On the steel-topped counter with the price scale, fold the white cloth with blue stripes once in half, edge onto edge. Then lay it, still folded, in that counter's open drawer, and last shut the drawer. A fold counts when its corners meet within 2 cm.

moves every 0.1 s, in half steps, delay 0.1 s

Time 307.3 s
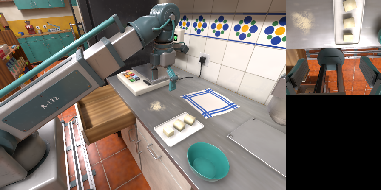C534 R514563368500600500550500413096e493516359

hold
B500496500
B500485500
B500469500
B500455500
B500445500
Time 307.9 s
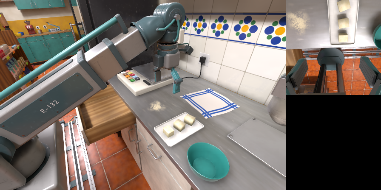C534 R518563362500600500550500413096e496516354

B500439500
B500438501
B500443501
B500452500
B500464500
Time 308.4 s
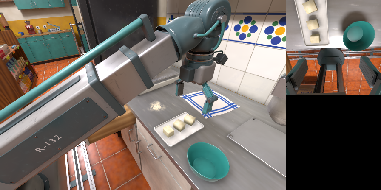C534 R534563335500600500550500413096e511516328

B500478500
hold
hold
hold
hold
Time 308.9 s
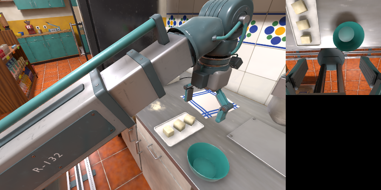C534 R537563329500600500550500413096e516516319

hold
hold
R503504513500498500500
R505510530500494500492
R510520560500490500500
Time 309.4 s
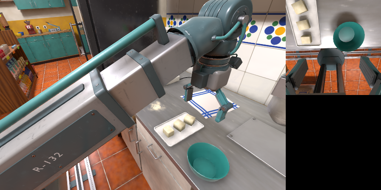C534 R537563329500600500550500414096e516516319

R514528586500484500485
R519536610500480500500
R522540623500478500492
R523542627500478500500
R522542629500478500491
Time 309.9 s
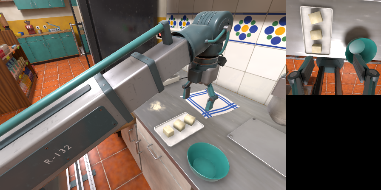C534 R541569348500600500560500420073e520520334

R522542629502476500500
R522542629502476500491
R522542629502476500500
R522542629502476499491
R522542629500478498500
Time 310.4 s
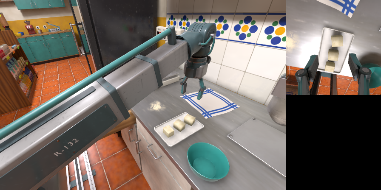C534 R545578375500600500573500431058e526527358

R524544629500478498491
R524542631500478500500
R524544631502476500491
R522542629502476500500
R520544628502476500492
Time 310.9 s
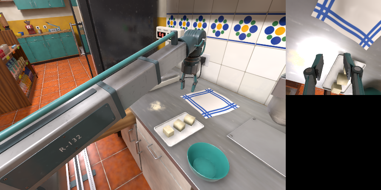C534 R550587401500600500583500444038e532534382

R522540623500478500500
R519538616500480500497
R517530593500484500500
R511522566502488500500
R507512537
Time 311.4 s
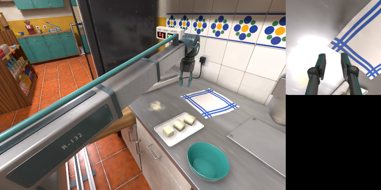C534 R554594425500600499590500457030e537540405

hold
hold
hold
hold
R493516494
R488534489
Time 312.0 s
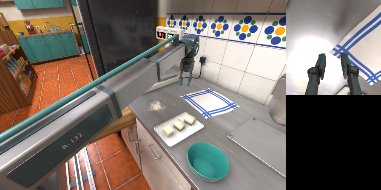C534 R555596428500600500591500458030e538542409

R478560480
R475576477
R477578478
R485568486
R494550492
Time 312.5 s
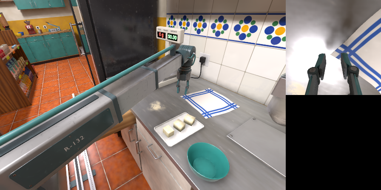C534 R550608424500600500591500458030e534552406

R497534497
R498520500
hold
hold
R505508497500500500492
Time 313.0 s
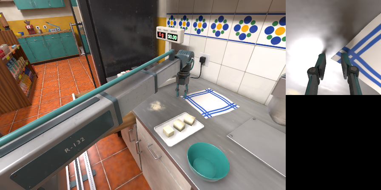C534 R550613423500600500591500458030e533557405

R507506496500500502485
R512504495
R512504495500500502482
R512506495
R512504495
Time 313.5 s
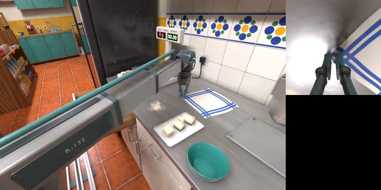C534 R552613423500600500591500458008e534557404

hold
hold
hold
R502504499500500500495
hold
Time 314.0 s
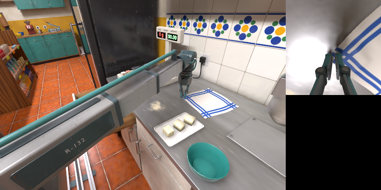C534 R553613422500600500591500459007e536557404

hold
hold
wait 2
R505500497
R514494495
R530482487
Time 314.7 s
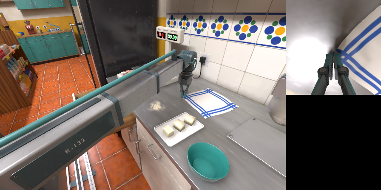C534 R553613422500600500591500459002e536557404

R548468479
R563462468
R575466461
R584476452
R589486448
